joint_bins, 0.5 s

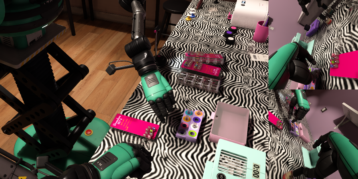R joints -59 116 28 83 26 45 36, 558 -319 115, 48 32 -82, 24 85 47, 40, tips 15 9 125, 15 84 126, 6 43 74, -10 40 66, -22 40 60. L joints 66 23 -81 94 25 -43 23, 544 -96 66, 40 -4 -92, -49 84 -25, 5, tips 15 -32 124, 15 -62 126, 6 -43 74, -9 -40 66, -21 -39 59. Torso joints 230. Camera 658 -595 614, -28 70 -66, 93 37 0

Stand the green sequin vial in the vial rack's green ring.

128 128 128 128 128 128 128 104 128 128 128 128 128 128 128 128 128 128 128 128 128 128 128 160 123 95 117 182 148 52 14 128 128 128 128 128 128 128 128 128 128 128 128 128 128 128 128
